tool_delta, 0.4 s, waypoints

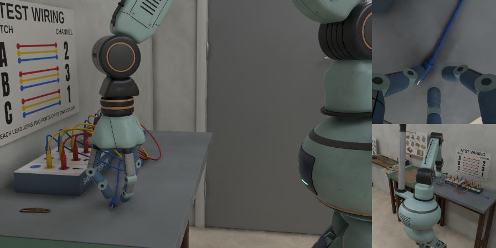R -123 280 678, 0 100 0, 100 0 4, 24, tips 0 -21 147, 17 10 147, -17 10 147. Base. Camera 308, 0 22 98, 100 0 0

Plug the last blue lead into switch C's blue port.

R504499426500500505499t500501500i499500500m501500500 B500500500
